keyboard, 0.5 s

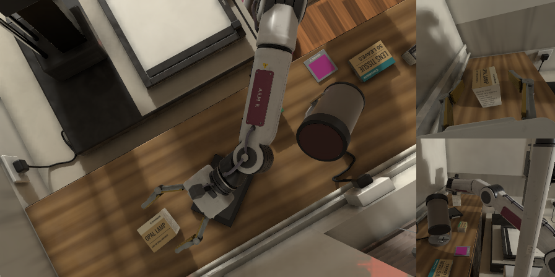R -96 889 -115, -72 41 -56, -62 0 79, 116. Camera 1975, 1 99 10, 100 -1 0

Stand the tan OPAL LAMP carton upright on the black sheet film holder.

> a9 f24 s6 k1 j2
